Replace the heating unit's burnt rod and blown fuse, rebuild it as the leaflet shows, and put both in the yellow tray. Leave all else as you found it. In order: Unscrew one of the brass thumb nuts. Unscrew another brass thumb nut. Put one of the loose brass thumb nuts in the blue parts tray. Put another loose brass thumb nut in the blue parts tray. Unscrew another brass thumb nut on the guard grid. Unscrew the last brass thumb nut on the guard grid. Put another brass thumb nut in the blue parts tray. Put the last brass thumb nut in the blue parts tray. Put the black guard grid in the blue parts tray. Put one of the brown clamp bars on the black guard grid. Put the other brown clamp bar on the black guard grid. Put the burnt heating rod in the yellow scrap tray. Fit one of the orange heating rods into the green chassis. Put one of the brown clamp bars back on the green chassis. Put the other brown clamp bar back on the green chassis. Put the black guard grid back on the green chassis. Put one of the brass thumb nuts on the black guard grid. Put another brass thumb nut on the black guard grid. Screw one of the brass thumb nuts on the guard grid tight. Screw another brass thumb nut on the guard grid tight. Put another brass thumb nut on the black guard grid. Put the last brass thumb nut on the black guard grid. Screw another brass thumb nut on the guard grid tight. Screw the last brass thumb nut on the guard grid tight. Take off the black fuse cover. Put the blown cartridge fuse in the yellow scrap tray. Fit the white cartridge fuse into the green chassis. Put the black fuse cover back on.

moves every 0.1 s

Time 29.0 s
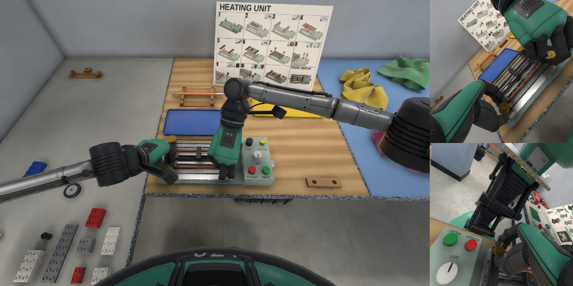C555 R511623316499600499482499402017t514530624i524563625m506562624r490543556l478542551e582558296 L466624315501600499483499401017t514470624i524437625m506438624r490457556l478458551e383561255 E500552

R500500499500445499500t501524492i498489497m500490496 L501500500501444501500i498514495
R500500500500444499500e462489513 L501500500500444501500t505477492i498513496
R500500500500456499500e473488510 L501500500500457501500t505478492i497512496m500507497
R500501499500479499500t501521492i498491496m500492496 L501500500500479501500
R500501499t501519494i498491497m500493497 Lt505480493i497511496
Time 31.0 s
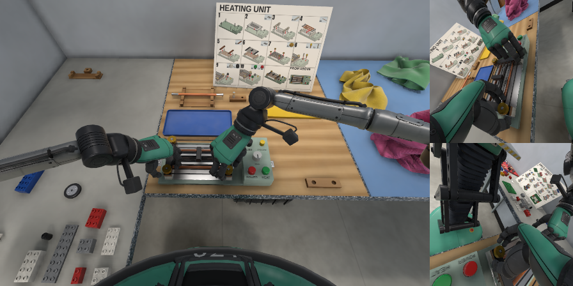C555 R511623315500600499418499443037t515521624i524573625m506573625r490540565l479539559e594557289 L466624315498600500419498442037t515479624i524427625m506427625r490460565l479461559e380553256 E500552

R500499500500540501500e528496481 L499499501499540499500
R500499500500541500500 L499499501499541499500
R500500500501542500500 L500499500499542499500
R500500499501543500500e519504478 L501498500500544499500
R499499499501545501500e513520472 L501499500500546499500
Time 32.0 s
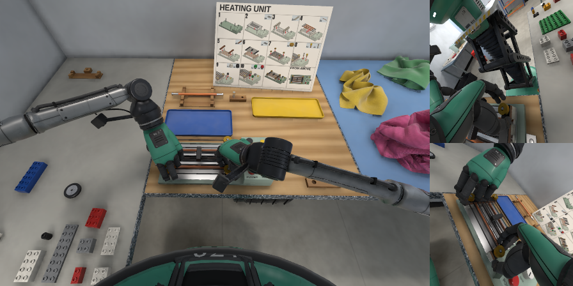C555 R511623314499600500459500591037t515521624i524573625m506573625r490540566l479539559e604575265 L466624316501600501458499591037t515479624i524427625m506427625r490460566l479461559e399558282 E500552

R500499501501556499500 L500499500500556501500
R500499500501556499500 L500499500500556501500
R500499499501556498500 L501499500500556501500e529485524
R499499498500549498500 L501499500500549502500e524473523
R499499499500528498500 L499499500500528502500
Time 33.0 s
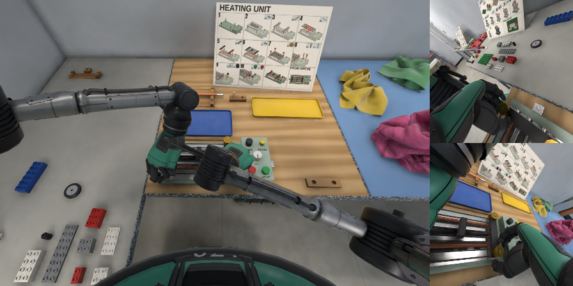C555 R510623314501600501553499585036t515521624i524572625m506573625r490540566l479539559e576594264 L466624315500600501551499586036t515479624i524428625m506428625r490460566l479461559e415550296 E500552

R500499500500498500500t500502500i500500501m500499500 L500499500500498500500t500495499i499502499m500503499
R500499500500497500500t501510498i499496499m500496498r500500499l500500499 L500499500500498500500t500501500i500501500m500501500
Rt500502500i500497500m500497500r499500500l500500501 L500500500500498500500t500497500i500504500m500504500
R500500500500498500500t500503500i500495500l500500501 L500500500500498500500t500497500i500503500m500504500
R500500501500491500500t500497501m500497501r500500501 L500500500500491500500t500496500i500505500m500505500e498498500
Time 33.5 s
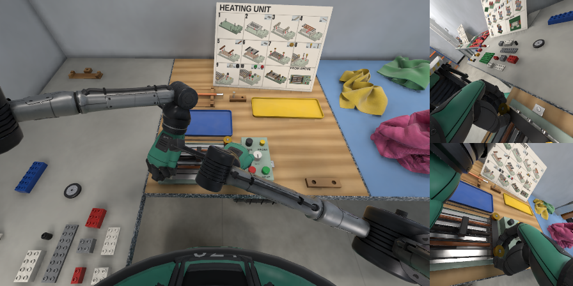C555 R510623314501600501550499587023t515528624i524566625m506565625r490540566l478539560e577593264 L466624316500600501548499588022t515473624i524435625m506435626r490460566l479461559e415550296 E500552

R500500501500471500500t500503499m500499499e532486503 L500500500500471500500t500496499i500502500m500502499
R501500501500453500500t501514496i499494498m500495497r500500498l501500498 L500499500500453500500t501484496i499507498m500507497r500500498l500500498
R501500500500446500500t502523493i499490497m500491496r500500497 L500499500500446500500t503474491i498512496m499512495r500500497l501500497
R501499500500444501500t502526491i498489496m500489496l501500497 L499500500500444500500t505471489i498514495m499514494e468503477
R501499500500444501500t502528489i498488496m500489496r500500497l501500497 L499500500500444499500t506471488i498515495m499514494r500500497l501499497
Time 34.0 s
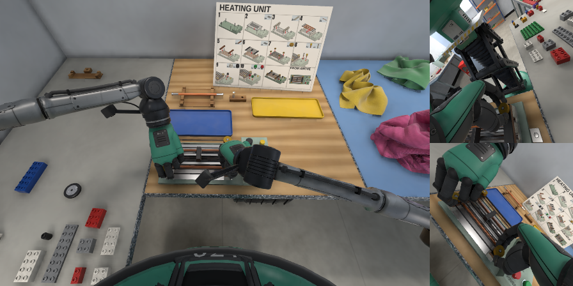C555 R511623314501600501461500592018t516531624i524564625m506563624r490540563l479539557e599580265 L466624316499600501460499592017t513470624i524437625m506438625r490460563l479461557e404552289 E500552

R500500500500445501500r500500497 L499500500500445499500r500500497
R500500500499446501500t501527489i498487495m499488495r500500497l500500498e521464514 L499500499500446499500t505473490m500513495l500500498e465495467
R500499499499447501500r500500497l500500498e512459525 L499500499500447500500t505475491i497514495m500512495r500500497l500500498
R500499500499450501500m500488495l500500498e503458532 L499500499500450500500t505478492i497512496m500510496l500500498
R500500500499453501500r500501497l500501498e495468530 L499500499501452499500t505482494i497509497m500508497r500499497l500499498
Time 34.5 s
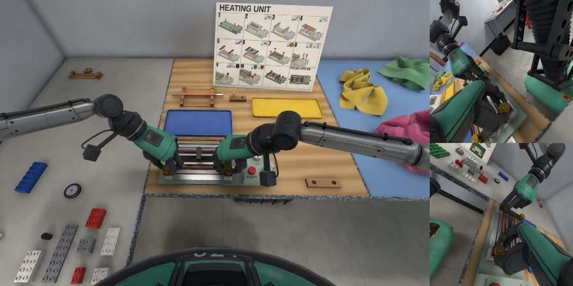C555 R512623314500600500402500519017t515532624i524564625m505563624r490540559l479539554e608560275 L466624316498600499402498518017t515470624i524437625m506438625r491460559l479460553e387549272 E500552

R500499500500457501500 L499500499501455500500t504485496i498508498m500507498l500499498
R499499500499459501500 L499500499501458500500t503487497m500506498r499499498
R499499500499460501500t502526490r500501498l500501498 L500501499500460500500t502486496i499510497r499499499l500499499
R499499499500460501500 L500501498500462499500t502487496i499509497e493506480
R499499499500461500500 L500501498501462499500t502487496m499505498r500498499e496516479
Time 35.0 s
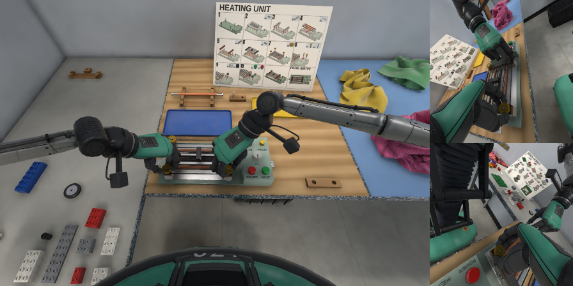C555 R511623315499600500416499446017t515531624i524563625m506563624r490542556l478541551e598558286 L466624316499600499416499445018t515471624i524437625m507438625r490458556l478459551e379547260 E500552

R499499499500461499500t502525490i498488496r499502499l500501500 L501501497501461500500t503486496e500522482
R499499499500456499500 L501501498500456501500t504482494i498509497m499507497e506532486
R499499499500450500500 L501501499500450500500t505478492i498511496m500509496
R499499499500447500500e457494522 L500500499501445500500t505477492i498512496m500510496
R499499499500445499500t501524490i498489496m500490495 L501500499501444501500t505476491i498513496
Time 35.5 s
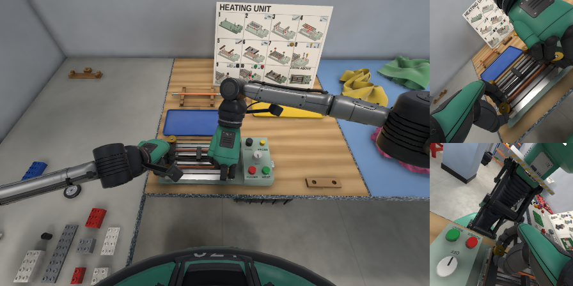C555 R511623316499600499480499402017t516531624i524563625m506563624r490543556l478542551e580557297 L466624315500600498481498402017t515470624i524437625m506439625r490457556l478459551e384563255 E500552

R500499499500444499500 L501500500501444501500t505475491m500510496
R500499499501447499500e467489511 L501500500501447501500t505476491
R500499499501466499500t501526490m500490496 L502500499500465501500t505476492m500509497
R500499499500487499500 L502500499500486501500t505478493i497511496m499507497
Lt505481494i498510497
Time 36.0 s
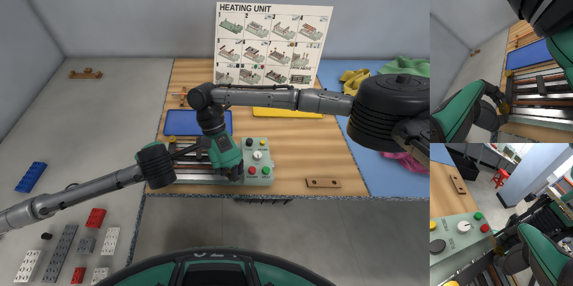C555 R510623316500600498550499413017t516531624i524563624m506563624r490543556l478542551e566553302 L466624315501600499551499414017t514470624i524437625m506439625r490457556l478459551e400580260 E500552

Lt505483495i498509497m500506497
Rt500522492i498490497m500491496 Lt504487496i499507498m500504498
R501499499501501500500t500509498i499496499m500497499 L501500500500501500500t501495499i499503499m500502499
R501499499501502500500t500499500i500501500m500501500 L501500500500502500500t499500500i499500500m499500500
R501499500501503500500t500499500i500501500 L501500500500503500500t500501500i500499500m500499500
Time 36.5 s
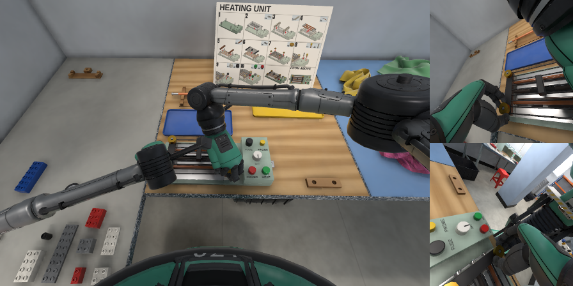C555 R510623316500600499549499413021t516528624i524564625m506563624r490543556l478542551e566553302 L466624315501600499550499413020t514472624i523436625m505438625r490457556l478459551e399580260 E500552

R501500500500507500500t500499500i500502500m500502500 L501500500500507500500t500501500i500498500m500498500
R501500500500524500500t500499500i500502500m500502500 L500500500500524500500t500502500i500498500m500498500
R501500500500543500500t500495500i500505500m500506500r500499501l500500501 L500500500500543500500t500505500i500495500m500494500r500500501l500500501
R501500500500553500500t500493500i500507501m500507501r500498504l501498503e535508488 L500499500500553500500t501507500i500493500m501491500r500502504l500500503
R501500500500555500500t500493500m500506501r500499503l501497504 L500499499500555500500r500501503l500501503
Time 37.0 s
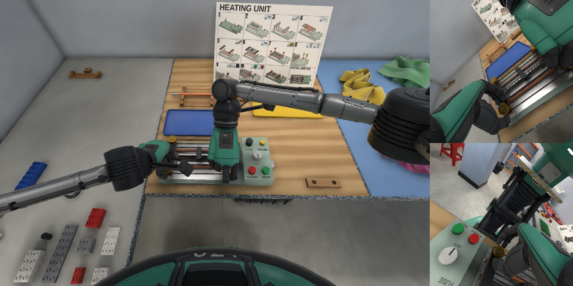C555 R511623316500600499485499401034t515522624i524571625m506570625r490541558l478541553e576556299 L466624315499600498486498401033t515478624i524429625m506429625r490458558l478459553e387568256 E500552

R501500501500553500500t500497500r500499506l500499504 L499499499500552499500r500502506l501502505
R501500501500549500500l500500503e540502480 L499499500500549499500t500501500l500501503e483464499
R501499500500546500500m500501500r500500502l500500503 L499499501500546499500r500500504l500500503
R500499500500543501500r500500502 L499499501500542498500r500500502l500500502
R500500500501541501500r500500502 L500499501500539498500r500500502
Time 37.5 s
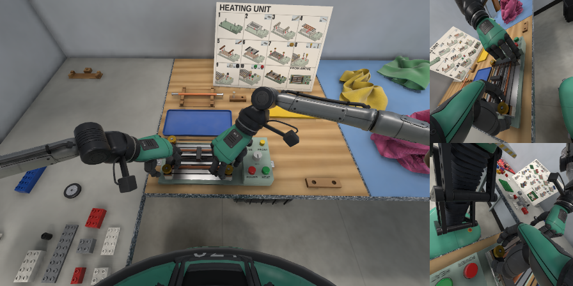C555 R512623315500600499415499448038t515520624i524572626m506573625r490541563l478540558e596558288 L466624315498600499415498447037t515480624i524427625m506427625r490459564l478460558e379553256 E500552

R500500500501541500500l501500501e528495480 L499499501500540499500r500500502
R500500500501542500500r500500502l501500501 L500499501500542499500r500500502l500500501
R500500500501542501500 L501499501499543499500
R499499499500544501500r500499501l500500501e517510476 L501499500499545499500
R499499499500545501500e510527470 L501499500500546500500l501501501
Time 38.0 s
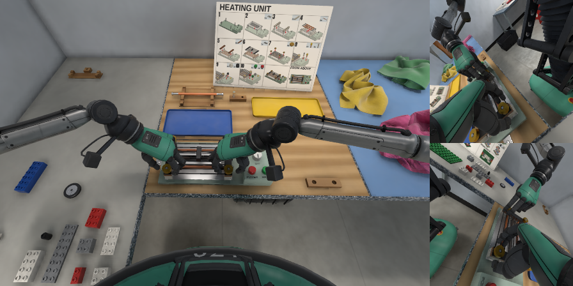C555 R511623314500600499403500525038t515520624i524572626m506573625r490540566l478540559e608557277 L466624315499600500403499523037t515480624i524427625m506427625r490459566l478460559e385555266 E500552

R499499499501548500500e502539466 L501499500500548500500
R500499500501551499500 L501499500499551500500
R500499501502554500500 L500499500499554500500
R499499501502555500500 L500500500500556501500e535498536
R499499501501556500500 L500499500500556501500
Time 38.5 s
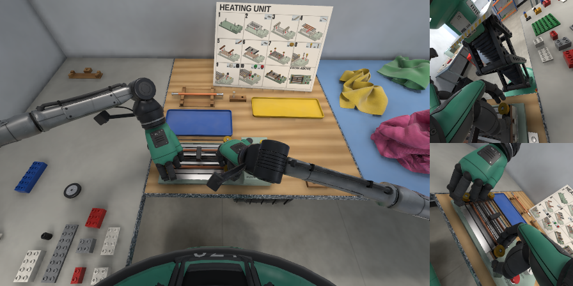C555 R511623313499600500466500594038t515520624i524572626m506573625r490540566l478540559e603577265 L466624316501600501466499594037t515480624i524427625m506427625r490460566l479461560e401558283 E500552

R500498501501556499500 L500499500500556501500e533494528
R500499500501556498500 L500499500500556501500e530488525
R499499500501556498500 L500499500500556501500e527476525
R499499499501541499500 L500499500500541502500e519478518
R499499499501519499500 L499499500500519502500
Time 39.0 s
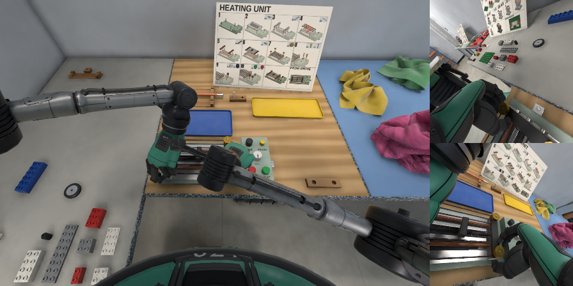C555 R510623314499600501552500586038t515520624i524572626m506573625r490540566l478540559e578593264 L466624316501600501551499586037t515480624i524427625m506427625r490460566l479461560e414551296 E500552

hold
hold
Ri500498500
R500500500499499500500t500506500i500494500m500494500 L500499500500499500500t500494500i500506500m500505500
R500500500499498500500t500511500m500489500 L500499500500498500500t500489500i500511500m500511500
R500500500500498500500i500494500m500495500 L500500500500497500500t501493499i500503499m500503499r500500499l500500499
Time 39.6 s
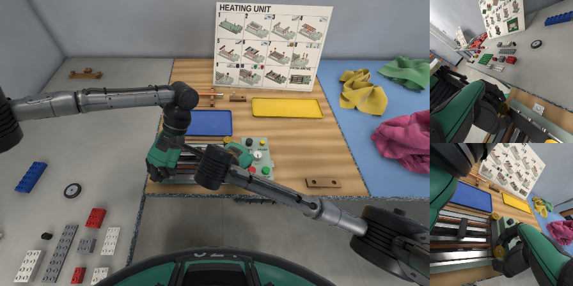C555 R510623314500600500552500586027t515525624i524568626m506568625r490540566l478540559e576593265 L466624315500600501551499586027t515475624i524433625m506432625r490460566l479461560e415550296 E500552

R500499500501498500500t500504500i500495500m500495500 L501500500500497500500t500501500i500501500m500501500l500499500
R500499500500497500500t500503499i499497499m500498499 L500500500500498500500t500502500i500503500m500503500
R500500500500494500500t501510497i499495498m500494498r500501498l501500498 L500499500500494500500t501491498i499506499m500505499l500500499
R500500500500476500500t502517494i499492497m500492496r500500497 L500500500500475500500t502478494i499511497m500510497r500500497l500500497
R501500500500456500500t502520493i499490497m500491496r500500497l501500497 L501500500500456500500t503470489i498513495m499513494e482504489
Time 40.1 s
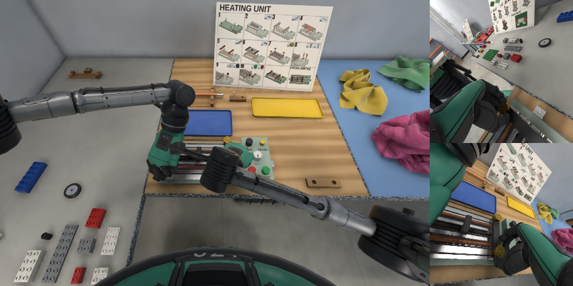C555 R510623314500600501535499593019t516529624i524564625m506563625r490540564l479540558e582591265 L467624316500600501533499594019t515470624i524436625m506436624r490460565l479461558e413551295 E500552

R501499500500446500500t501521493i499490497m500491496r500500497 L500500499500447500500i498514495r500500497l501500497
R500499500500444500500t501523491i498489496m500490496r500500497l501500498 L500500499500445499500t503472489i498515495m499513495r500500497l501499498
R500499500500444501500t501526490i498487496m499489496r500500497l500500498 L500499499500445499500l501499498e465500474
R500499499500445501500t502527489m499489495r500500497l500500498 L500499499500445499500r500500497l500500498
R500499500499448501500l500500498 L500500499500448499500l500500498
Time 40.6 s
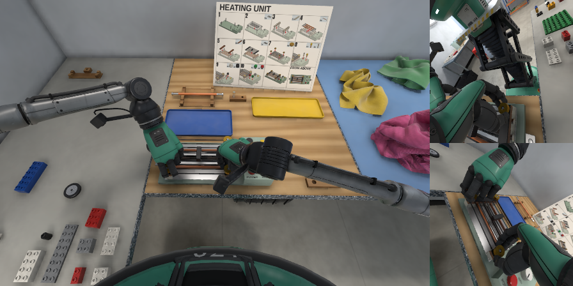C555 R511623314501600501438500579017t516531623i524564625m505562624r490540560l479540554e605574266 L466623316499600500437499578016t515469624i525438625m505438624r490460560l479460554e397552283 E500552

R500500500499450501500t502526490i497486495r500501497l500501498e513466519 L500500499500451499500t503475491i497512496m500510496r500499497l500500498
R500500500499452502500 L500500499500452500500t503477491l500499498
R500499501499454501500 L500500500500453500500t503478492i497511496m501509496e476489470
R500499501500455501500i498486495r500501499l500501498 L500500500501455500500t503479493i497510497m501508497r499499498l500499499
R500499500500457501500 L500500500501458500500t503480493l500499499
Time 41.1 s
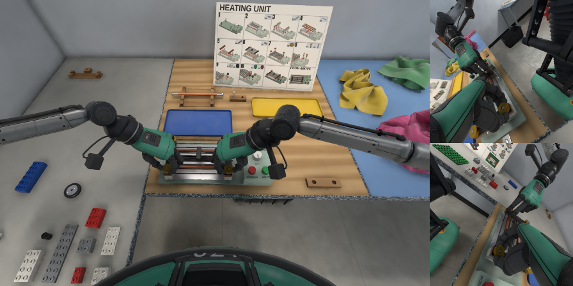C555 R512623315500600501400500501017t516531623i523564625m505562624r490541557l478541552e606562276 L466623316498600499400498499017t515469624i524437625m506437624r490459557l479459552e383548267 E500552

R500499500499459501500 L500501500501460500500r499499499
R499500500499460500500t501526490r500501499 L500501500500461499500t502481493r500499499e492501481
R499499500499461500500 L500501499500462499500e495511481
R499499500499462500500 L500501499500462500500t502478492i498512495m500509496e499519483
R499500500500458500500 L500501499500458501500t503476491i498513495m500510496r500499500e504528485
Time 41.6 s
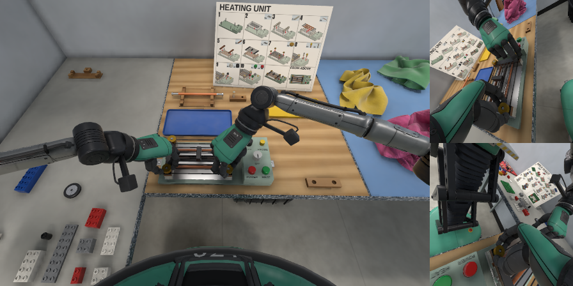C555 R511623315499600499426499433017t516531623i524564625m505562624r490542556l478542551e593563287 L466623315500600499426499433017t515469623i524437625m506437624r490457556l478458551e379551256 E500552

R499499499500452500500 L500501500500452501500t504475490i497514495m500511495e510535490
R500500499500448499500e459489525 L500501500500447500500t505473489m500512495
R500500499501446499500 L500500500500445501500t505472489i497514495
R500500499501445499500 L500500500500444501500
R499500499500444499500e463481517 L500501500500443501500
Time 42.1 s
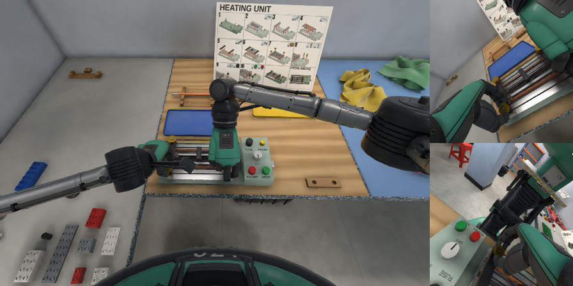C555 R511623316499600499513500401017t516531623i524563625m505562624r490542556l478542551e573559298 L466623315502600499513499401017t515470624i524437625m506438624r490457556l478458551e390572257 E500552

R500500500500457499500e472475515 L500501500500456502500t504473490m499511496
R500500500500479499500 L500500500500479502500t503475490i497513495m499510496
Rt499523491i498488496m501491497r499501500 Lt503476491i497513496m500509496
Rt498518494i498490497m501493498 L499501500499499501500t503477492i498512496
Rt498520493i498489497
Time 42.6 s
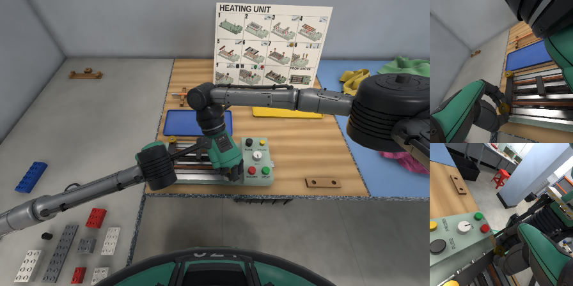C555 R510623316500600499550499414017t516531623i524563625m506562624r490543556l478542551e566553302 L466623315501600500551500414017t515470624i524437625m506438624r490457556l478458551e400581260 E500552

Rt500511497i499495498m500496498 Lt501488497i499506498m500504498
R501500500500502500500t501500500i500500499m499499500r501500500 L499500500499502501500t499500500i499500500m499500500
R501500500500503500500t501499500i500501500m499500500 L500500500499503501500t500501500i499499500m499499500
R500500500500504500500t501499500i500502501m500501500 L500501500499504500500t500501500i499498500m500498500
R500500500500516500500t501499499i500502500m500502499 L500501500500516500500t500501500i500498500m500498500
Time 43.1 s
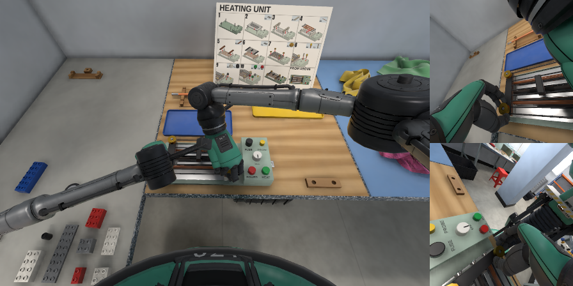C555 R510623316500600499547499412022t515528624i524565625m505564625r491543556l478542551e566553302 L466624315501600499548499412021t515472624i524435625m505436624r490457556l478458551e399580260 E500552

R500500500500536500500t501498500i500503500m500503500e520505495 L499500500500536500500t500502500i500497500m500497500
R500500500500550500500t501493500i500506500m500507500r500498503l500499503 L500500499500550500500t500507500i500493500m500492501r500502503l500502502
R501500500500555500500t500493501m501507501r499499504 L500500499500555500500t499508500r500503504l501502503
R501499500500554500500t500495500i500504500r500497505l501498506e543504483 L500499499499555500500r500502507l501502506
R501499500500552501500m501503500r500499506l500499504 L500499499499553499500t500501500i500498500m501498500e480461497
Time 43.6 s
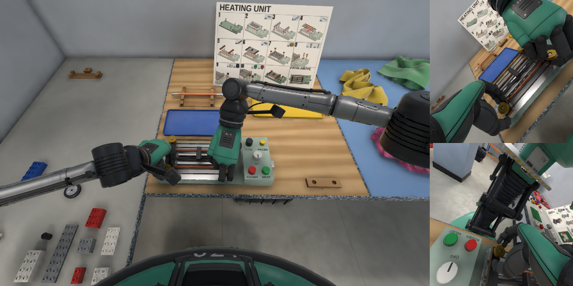C555 R511623316500600499463499407036t515521624i524572625m506571625r490541560l478540554e583556296 L466624315498600498464498407037t515480624i523428625m506428625r490460560l479460554e382561254 E500552

R500499500500549501500l500500502 L500499499500549498500r500500504l500501503e487464506
R500499500500545501500m500501500r500501503l500500502 L499498501500543498500r500500502l500500502e494470513
R500499500500541501500r500500502 L498499502500539499500r500500502l500500502
R500499500500539501500 L499499502500539499500r500500502
R500500499501539500500l501500501 L500500500499540499500
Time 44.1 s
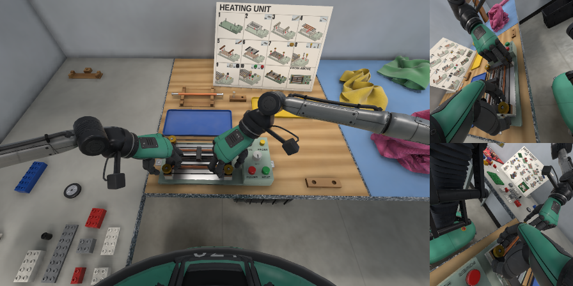C555 R512623315500600499409499458037t515521624i524572625m506573625r491540565l478539558e601556285 L466624315498600500410498456037t515479624i523427625m507427625r490460565l479461559e380550260 E500552

R501500499501541500500l501500501 L501498500499541499500
R500500499500542501500 L502498501500542499500
R499499499500542501500l500500501e513513477 L501499501500544499500e519508528
R499499499501544500500e507532471 L500499500499546500500
R500500500501550500500e498543468 L501499500499550500500
